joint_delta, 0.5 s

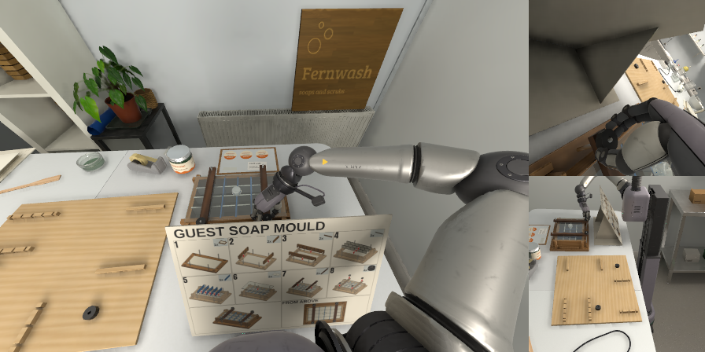R joints 126 47 50 117 145 50 109, 372 -41 101, 0 1 -100, -33 94 1, 23, tips 13 20 104, 21 55 105, 6 57 105, -8 36 47. Torso joints 843. Base. Head -6 49. Camera 129 -10 563, 66 -6 -75, -10 -100 0

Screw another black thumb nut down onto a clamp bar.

R491452582404564673385516t500493500i499509500m500508500r500498507 B500500500
